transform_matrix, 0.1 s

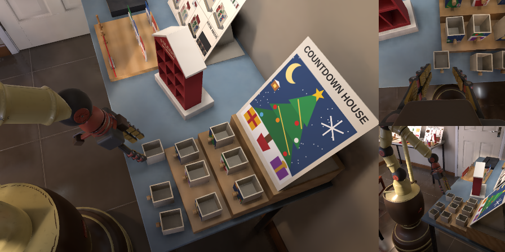R 464 90 870, 37 -1 -93, -2 -100 0, 61. Base. Camera 474 -325 1639, 18 48 -86, 94 -35 0
matrix: 0.928 -0.017 0.372 0.464 -0.014 -1.000 -0.010 0.090 0.372 0.004 -0.928 0.870; gripper: 0.061
base: 0.000 0.000 0.000

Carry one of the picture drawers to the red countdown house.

matrix: 0.926 -0.016 0.376 0.474 -0.014 -1.000 -0.009 0.090 0.376 0.003 -0.926 0.846
